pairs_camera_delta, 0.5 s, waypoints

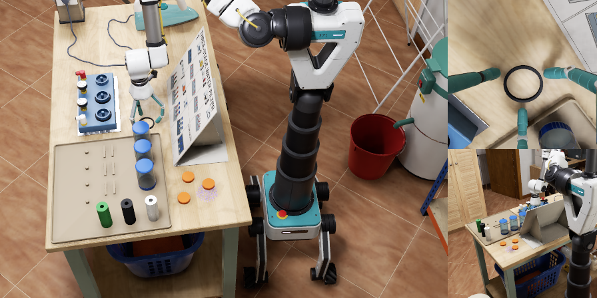R -287 -105 2042, -1 62 78, 50 68 -54, 70, tips 0 -42 200, 35 20 199, -36 21 200. Base. Camera 2414, 1 -62 -78

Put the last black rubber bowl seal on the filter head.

position x=+0 y=+5 z=+6 grip=+1 index index_x=+0 index_y=+0 index_z=+0 middle middle_x=+0 middle_y=+0 middle_z=+0 | base forward=+0 left=+0 turn_left=+0.0
